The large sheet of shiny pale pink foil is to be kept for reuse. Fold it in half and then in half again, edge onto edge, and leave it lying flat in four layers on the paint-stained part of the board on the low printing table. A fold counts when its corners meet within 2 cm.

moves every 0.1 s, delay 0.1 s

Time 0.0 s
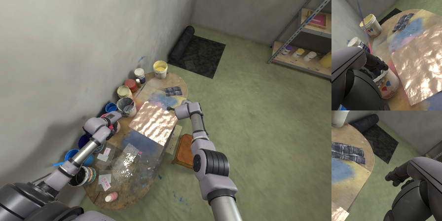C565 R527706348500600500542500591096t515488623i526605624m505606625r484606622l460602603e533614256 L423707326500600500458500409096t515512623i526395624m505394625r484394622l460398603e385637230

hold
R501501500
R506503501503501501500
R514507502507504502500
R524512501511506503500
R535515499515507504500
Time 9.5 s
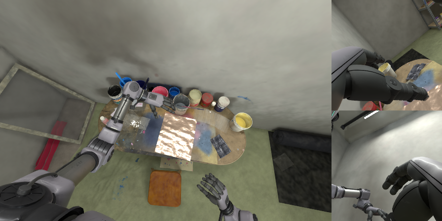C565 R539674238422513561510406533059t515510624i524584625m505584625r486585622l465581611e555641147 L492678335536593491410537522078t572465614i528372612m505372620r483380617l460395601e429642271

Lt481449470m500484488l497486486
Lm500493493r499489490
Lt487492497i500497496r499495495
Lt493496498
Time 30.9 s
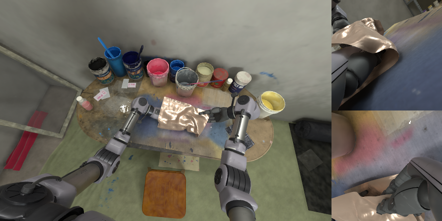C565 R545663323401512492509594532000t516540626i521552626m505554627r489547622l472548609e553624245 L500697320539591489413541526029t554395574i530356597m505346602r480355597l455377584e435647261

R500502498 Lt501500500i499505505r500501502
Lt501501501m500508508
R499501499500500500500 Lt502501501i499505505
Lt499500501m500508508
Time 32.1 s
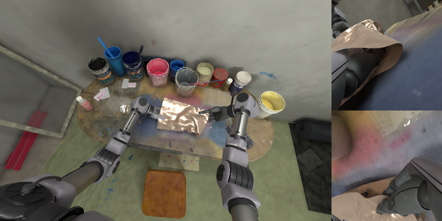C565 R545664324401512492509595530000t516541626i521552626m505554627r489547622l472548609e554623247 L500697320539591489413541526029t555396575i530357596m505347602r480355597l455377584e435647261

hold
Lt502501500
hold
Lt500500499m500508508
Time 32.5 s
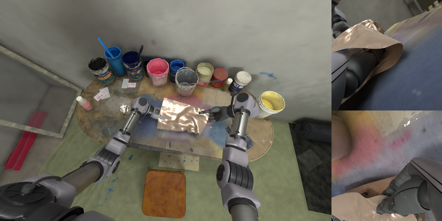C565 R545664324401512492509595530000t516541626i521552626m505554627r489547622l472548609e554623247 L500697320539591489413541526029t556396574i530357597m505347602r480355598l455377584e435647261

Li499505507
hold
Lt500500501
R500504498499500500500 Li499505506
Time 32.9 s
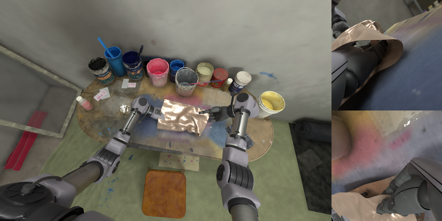C565 R545664324401512492509595530000t516541626i521552626m505554627r489547622l472548609e554623247 L500697320539591489413541526030t556396574i530357597m505346602r480355598l455377584e435647261

R501509496498500501500
R500512494498500501500 L498506497i499506506r500501501
R500512494497500501500 Li499505505
R499512494497500501500 Li499505505
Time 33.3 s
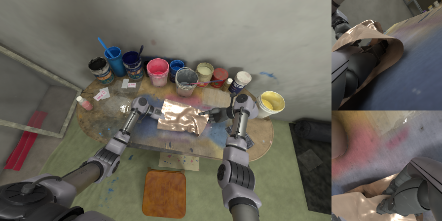C565 R546667323401511492508596528000t516541626i521552626m505554627r489547622l472548609e554622247 L500697320539591488413541526030t556396575i530357597m505347602r480355598l455377584e435647261

R500512495498500501500 Li499504504m500508508
R500509497 Li499505505
R500503498499500500500 Li499505505
hold
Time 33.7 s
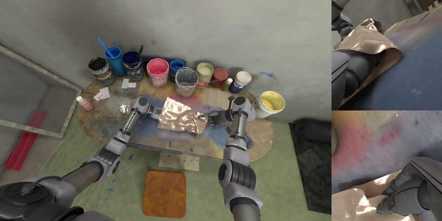C565 R545672321401509492507597525000t516541626i521552626m505554627r489547622l472548609e555622247 L500697320539591489413541526030t556396575i530357597m505346602r480355597l455377584e435647261

Li499505505
Lt500500499
hold
Li499505506
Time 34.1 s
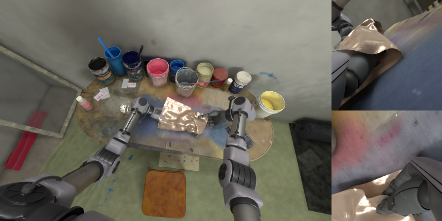C565 R545672321401509492507597525000t516541626i521552626m505554627r489547622l472548609e555622247 L500697320539591489413541526029t556396575i530357597m505347602r480355597l455377584e435647261

R499501500 Li499505506
Lt500500501i499505506
R500500500 Lm500509508
hold
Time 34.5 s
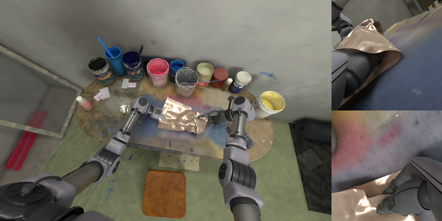C565 R545672321401509492507597525000t516541626i521552626m505554627r489547622l472548609e555621248 L500697320539591489413541526030t556396574i530357597m505346602r480355597l455377584e435647261

hold
Lt501500500
Lm500508508
hold
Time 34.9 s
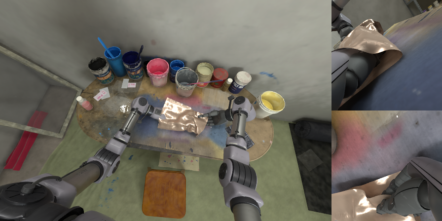C565 R545672322401509492507597525000t516541626i521552626m505554627r489547622l472548609e555621248 L500697320539591488413541526029t556396575i530357597m505347601r480355597l455377584e435647261

Lt498499500i499506505
Lt500500499m500508509
Lt500500499
Lt498499500
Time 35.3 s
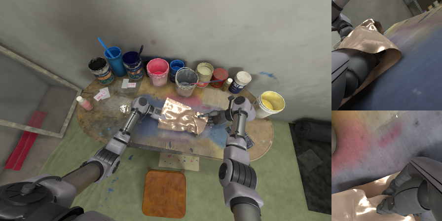C565 R545672322401509492507597525000t516541626i521552626m505554627r489547622l472548609e555621248 L500697320539591488413541526029t555396574i530357597m505347601r480355597l455377584e435647261

Lt500500501i499504505m500509509
Li499504505
Lt498499500i499504505m500509510
Lt500500499i499506506
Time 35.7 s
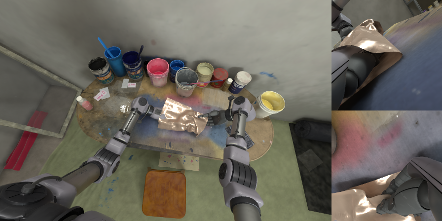C565 R545672322401509492507597525000t516541626i521552626m505554627r489547622l472548609e555621248 L500697320539591489413541526029t555396575i530357597m505347602r480355597l455377584e435647261

Lt501500500
Li499505506m500508509
Lt501500500i499506506m500508508
Li499505506
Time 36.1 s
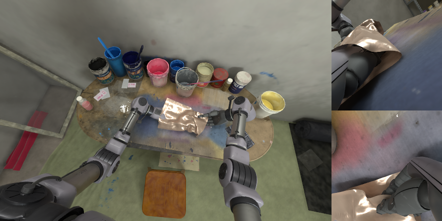C565 R545672322401509492507597525000t516541626i521552626m505554627r489547622l472548609e555621248 L500697320539591489413541526029t556396574i530357597m505346602r480355598l455377584e435647261

L497502497
L493494499t501501500i499505505
L486490502i499504504m500508508
L476493507t499500500i499502502r500499499
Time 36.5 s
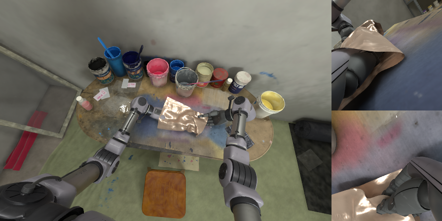C565 R545672322401510492507597525000t516541626i521552626m505554627r489547622l472548609e555621248 L499696320538592488412540526027t556396574i530360600m505349605r480356598l455377584e434647261

L469496512i500497498m500503502
L467498514t499500500i500496496m499500500
L468499513i500496496m500498498
L468500512i500498497m500495495
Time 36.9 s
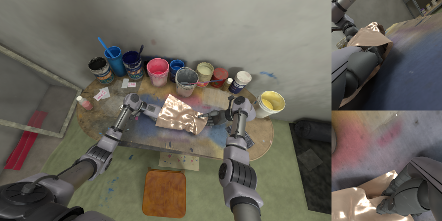C565 R545672322401509492507597525000t516541626i521552626m505554627r489547622l472548609e555621248 L487693325536593489411538526025t555396574i530358599m505354609r480355598l455377584e426645264

L469500511m500495494
L468499512t500499500m500496495
L468499511m500497497
L468498512
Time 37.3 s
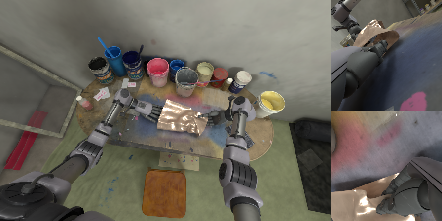C565 R545672321401509492507597524000t516541626i521552626m505554627r489547622l472548609e555621248 L474693330536593489411538526028t555396574i530359600m505348603r480355598l455377584e416642269

L472492510
L478482509t501501500
L483476507
L487474506t500501500
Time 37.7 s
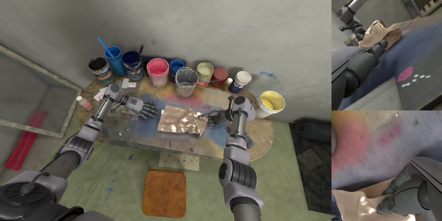C565 R545672321401509492507597524000t516541626i521552626m505554627r489547622l472548609e555621248 L462689334536593489411538526028t555396574i530359600m505346602r480355598l455377584e408637273

L492479504
L497490501
Lt499499500
hold
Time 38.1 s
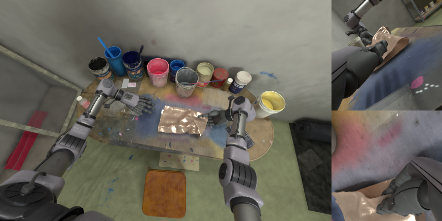C565 R545672322401509492507597525000t516541626i521552626m505554627r489547622l472548609e555621248 L458681336536593489411537527029t555397574i530359600m505346602r480355598l455377584e402635274

L501500500
Lt501500500
hold
hold
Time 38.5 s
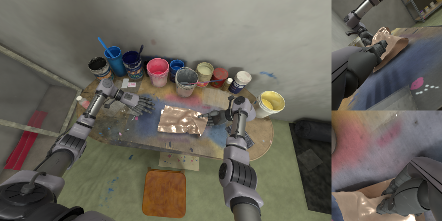C565 R545672321401509492507597524000t516541626i521552626m505554627r489547622l472548609e555621248 L458681336536593489411538526028t555396574i530359600m505346602r480355598l455377584e402635274

hold
hold
hold
hold
L511498493
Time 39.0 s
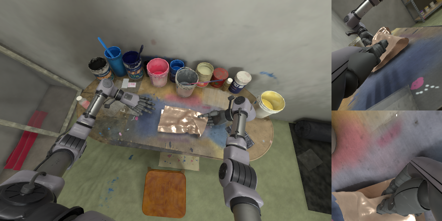C565 R545672321401509492507597524000t516541626i521552626m505554627r489547622l472548609e555621248 L458681336536593489411538526028t556396574i530359600m505346602r480355598l455377584e402635274

L522496484500500499500
L530496478
L532497477499500498500
L533499479
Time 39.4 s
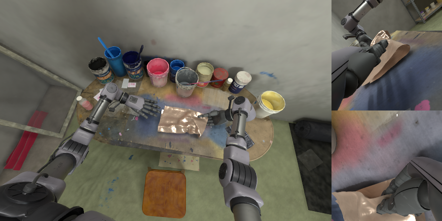C565 R545672321401509491507597524000t516541626i521552626m505554627r489547622l472548609e555621248 L468679329537592489412538526028t556396574i530359600m505346602r480355598l455377584e404638269

L534502480
L532507481
L528512484
L518517490
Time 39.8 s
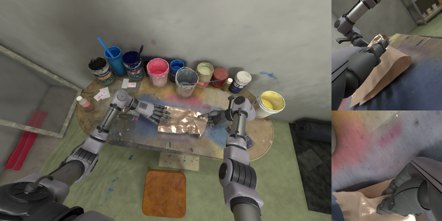C565 R545672321401509491507597524000t516541626i521552626m505554627r489547622l472548609e555621248 L482681321538592488412540526028t556396574i530359600m505346602r480355598l455377584e413644262

L507518495
R498500501 L500513497500499500500
R497500501500498500500 L496507496501498500500
R496500500 L496505494501497500500
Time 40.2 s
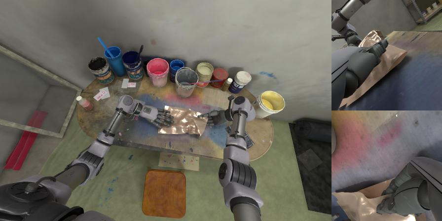C565 R545672322401509491507597525000t516541626i521552626m505554627r489547622l472548609e555621248 L485688318538592488412540525028t556396574i530359600m505346602r480355598l455377584e418647258

R497500501500498500500 L497504493500496500500
R498500500500497500500 L497504493500497500500
R498499501500497500500 L497504494500497500500
R497500501500498500500 L497504494500497500500
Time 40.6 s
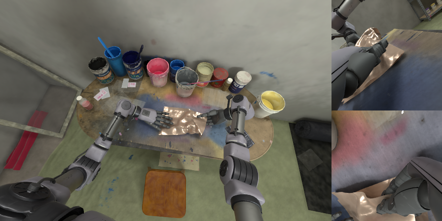C565 R544672321401509487506597525000t516541626i521552626m505554627r489547622l472548609e555618250 L483689316538592491411539522028t556396574i530359600m505346602r480355598l455377584e416647254

R497500501500498500500 L497504494500497500500
R497500500500498500500 L497504493500497500500
R498500500500497500500 L498504493500497500500
R498500501 L497505493500497500500
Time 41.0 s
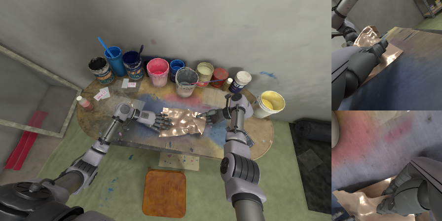C565 R543672322402509484505597525000t516541626i521552626m505554627r489547622l472548609e555616252 L482691313539592493410539517029t556396574i530359600m505346602r480355598l455377584e413648250

R498499501500498500500 L498504494500497500500
R498500500 L498502496500498500500i500497495
hold
Li500496495
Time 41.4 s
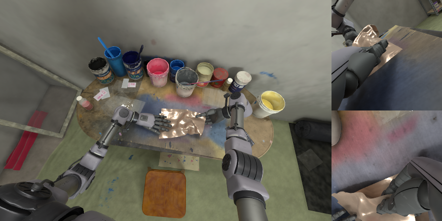C565 R542671322402509482504597525000t516541626i521552626m505554627r489547622l472548609e556612254 L481692311539592494409539514029t556396574i530358599m505346602r480355598l455377584e411648247

Li500498497
hold
hold
hold
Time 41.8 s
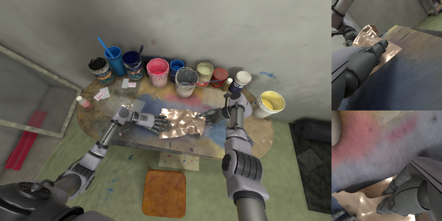C565 R542672322402509482504597525000t516541626i521552626m505554627r489547622l472548609e556612254 L481692311539592494409539514029t556396574i530358599m505346602r480355598l455377584e411648247

R500500501
Li500498497
hold
hold
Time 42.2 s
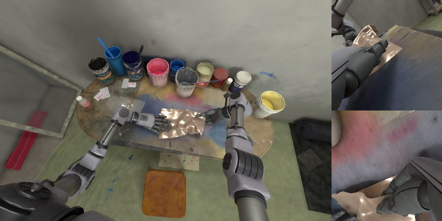C565 R542672322402509482504597525000t516541626i521552626m505554627r489547622l472548609e556611255 L481692311539592494409540514029t556396574i530359600m505346602r480355598l455377584e411648247

hold
hold
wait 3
Rt501524491i499488495l500501500 L502491500499499500500
Rt500510496i500499499m500502498r499509501l498510502 L505482501497498501500
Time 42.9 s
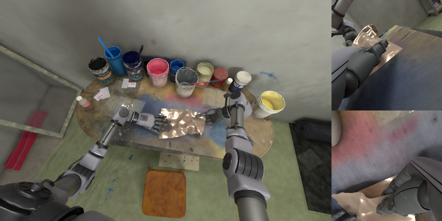C565 R542672322402509482504597525000t516541626i521552626m505554627r489547622l472548609e556611255 L481692311539592494409540514028t556396574i530359600m505346602r480355598l455377584e411648247

Rt498484500i502520502m500519500r498527502l495526503 L506483502492495502500
Rt499467499i503534500m500532500r497536501l493534501 L506489503488492503500
Rt500466499i503536499m500533499r497533498 L507492504486490503500
Rt500475498i502522497m500528498r498524497l497513498 L508491504485490503500
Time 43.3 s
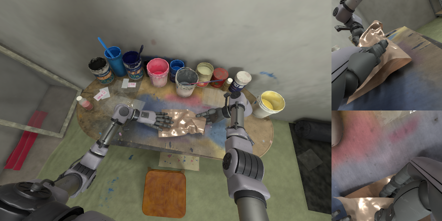C565 R542671323402509482504597525035t515521626i523573629m505569627r487572624l466577612e556611255 L484686312537592485407537501028t556396574i530359600m505346602r480355598l455377584e412648248

R501506497500500500500i501510498m500524497r498519497l498508498 L509490503485490504500
Rm500524496r498518497l499506498 L509490503485490504500
Rm500524497r498517497 L509491504485490504500
Rm500527496r498516497l499503499 L507494504486491503500
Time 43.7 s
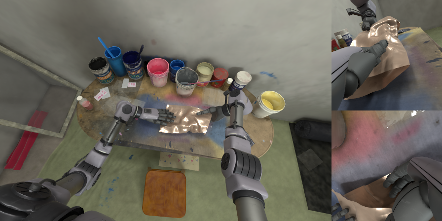C565 R541669324402512482507597524063t515505624i524589626m505577625r486582622l464587610e555611255 L487682312535589470407530479028t556396574i530359600m505346602r480355598l455377584e416648250

Rm500528496r498517496 L507500504489492502500
Rm500529495r498517496 L506507502492494502500
Rm500530495r498517496 L504513501496497501500
R503511491m500531494r498517496 L502515501
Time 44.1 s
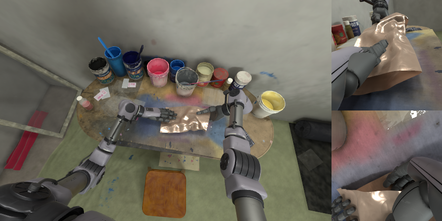C565 R541669324402513483508597524066t515504624i524589626m505581625r486586621l463588609e554612255 L490683313535585461409522466028t556396574i530359600m505346602r480355598l455377584e420649251

Rr498517496l500502499 L501510501500500500500
Rm500529494 L501503500
Rr498517497
hold
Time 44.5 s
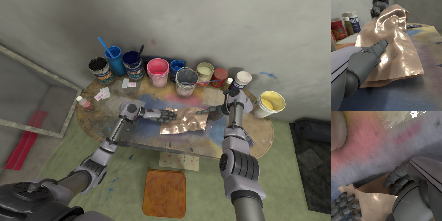C565 R541669324402513483509597524068t515504624i524589626m505584626r486588621l464587610e554613255 L490687313536585460409522465028t556396574i530359600m505346602r480355598l455377584e422649251

Rm500528494r498517497l499503499
Rl499503499 Ll500500499
Rr498517496 Ll500500499
Ll500500498
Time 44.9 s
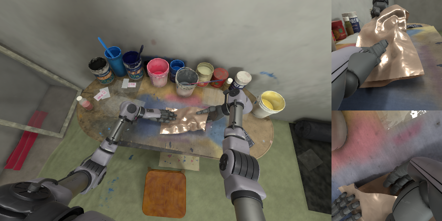C565 R541669324402513483509597524068t515504624i524589626m505585626r485589622l463588609e554612255 L490687313536585461409522466028t556396574i530359600m505346602r480355598l456377585e421649251

Ll500499498
Rr498518497 L501500499l500499498
Rm500526493 Ll500499496
Ll499498495
Rl500501500 Ll499498495
Ll500501501
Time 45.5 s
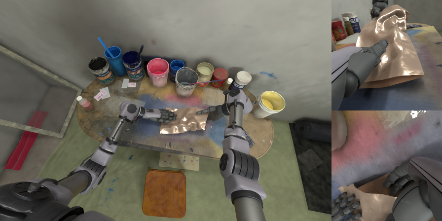C565 R541669324402513483508597524068t515504624i524589626m505585626r485589622l463588609e554612255 L490687313536585461409522466028t556396574i530359600m505346602r480355598l455377583e421649251

hold
Rl500501500
Ll500502503
hold
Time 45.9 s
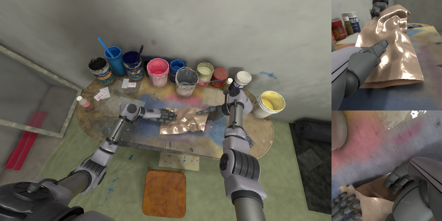C565 R541669324402512483508597524068t515504624i524589626m505585625r485589622l463589609e554612255 L490686313536585460409522466028t556396574i530359600m505346602r480355598l456378584e422649251

Rm500527494
Ll500500501
hold
R503511491
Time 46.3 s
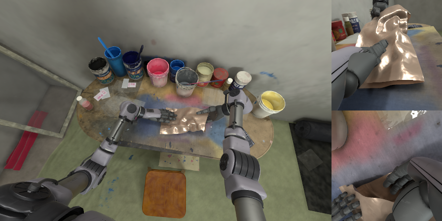C565 R541669324402512483508597524068t515504624i524589626m505585626r485589622l463588609e554612255 L490686313536585461409522466028t556396574i530359600m505346602r480355598l456378585e422649251

R503506493 L501500500
R503502494
R503502495
Ri500501500m500519495r499512497
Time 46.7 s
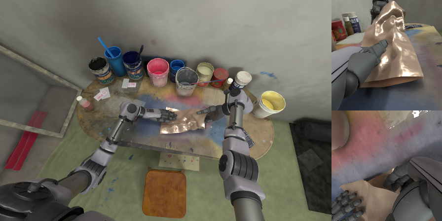C565 R541667324402512482507597525074t515504624i524589626m505596624r485596621l463588609e554614254 L490686313536585461409522466028t556396574i530359600m505346602r480355598l456378585e422649251

Rt500507500i500499500m500501500r500497500l500498500
Rt501513500i500495500m500494501r501490501
Rt501519499i499492500m500492501r501490501
Rt501513499i499493499m500493500r501491501l500500499
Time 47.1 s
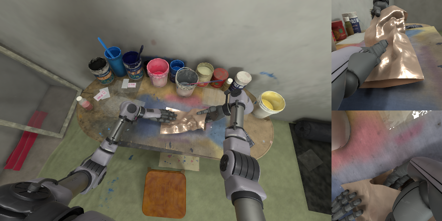C565 R542668324402511482506596526061t515512624i524587626m505591625r485591621l464584611e554613254 L490686313536585460409522466028t556396574i530359600m505346602r480355598l456378586e422649251

Rt500507499i500494499m500495500r501492500l500498499
Ri500496500m500495500r501491500l501496499
Rt499500500i500497500m500496500r501492500l501496498
Rt499499501m500497500r501494500l501496498
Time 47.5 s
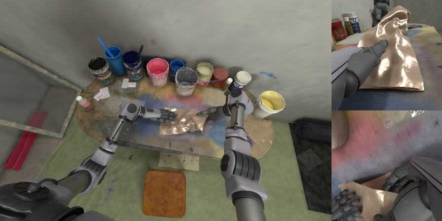C565 R542668323402510482505597526044t516523623i523579625m505583625r486580622l465578611e555613254 L490686313536585460409522466028t556396574i530359600m505346602r480355598l456378586e422649251

Ri500498500m500498500r500496500
Rm500498500r500497500l500498500
Rr500497500
Ri500499500m500498500l500498500
Rr500498500
Ll500500499
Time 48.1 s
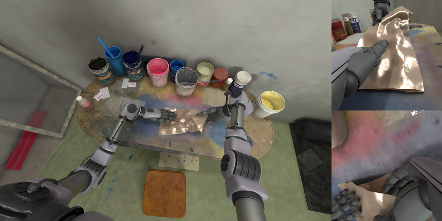C565 R542668323402509482505597525042t515521624i523577625m505580625r487574622l466574610e555613254 L490686313536585460409522466028t556396574i530359600m505346602r480355598l456378586e422649251

Rl500499500
R500500499 L499501498
R500499499t500499500l500499500 L499503495500499500500
R500498499 L498503493500498500500
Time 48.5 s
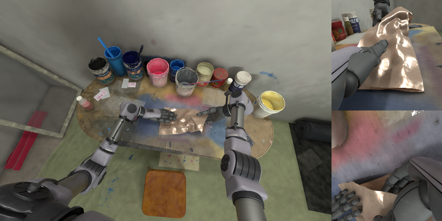C565 R542668323402509482505597525041t515521624i523576625m505579625r487572622l466573610e555613254 L490686313536585460409522466028t556396574i530359600m505346602r480355598l456378585e421649251

L498502491500497500500l500500501
L497501490500496500500
L497501490499496500500
L498501491499497500500l500502502
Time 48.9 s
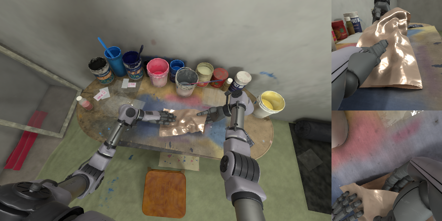C565 R542668323402509482505597525042t515520624i523576625m505579625r487572622l467573610e555614253 L489687310537585462410523462028t556396574i530359600m505346602r480355598l455377584e419650246

L498501491499497501500
L498501492l501502503
L499502495500499500500
Ll501503504
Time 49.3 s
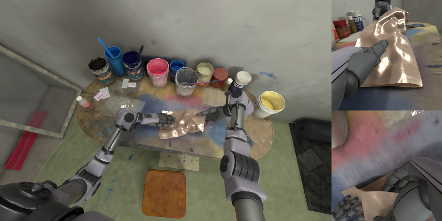C565 R542668323402509482505597525042t515520624i523576625m505579625r487572622l467573610e555614253 L488687306538585464412522458028t556396574i530359600m505346602r480355598l455377584e417650241

L500501499
hold
Ll500502502
Ll501502502
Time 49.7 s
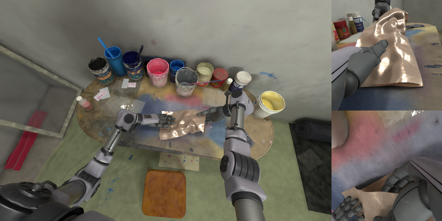C565 R542668323402509482505597525042t515520624i523576625m505579625r487572622l467573610e555614253 L488687306539585465412523458028t556396574i530359600m505346602r480355598l456378585e417650240

hold
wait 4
R511498496
R522495491
R531492487501501500500
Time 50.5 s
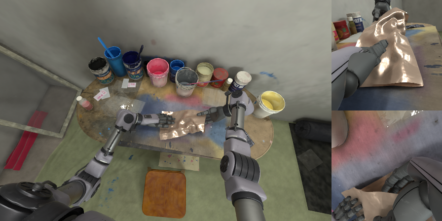C565 R543667322402509482504597525042t515520624i523576625m505579625r487572622l467573610e556614253 L488687306539585465412523458028t556396574i530359600m505346602r480355598l456378585e417650240

R532490485503502499500
R530487483506503498500
R528485482508505498500t500494500i500503500r499507500l499507500
R527485481508505499500t500491500i501506500m500504500r499510500l498510500
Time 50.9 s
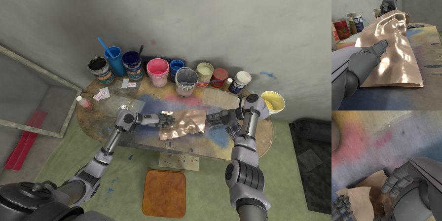C565 R556663317402512485507595530042t515520624i523576625m505579625r487572622l467573610e561622245 L488687306539585465412523458028t556396574i530359600m505346602r480355598l456378585e417650240

R527485481509505499500t500488500i501509500m500507500r499511500l498511500
R521487482514503497500t500488500i501510500m500510500r499512500l498510499
R513490483520501495500
R509490481525500494500
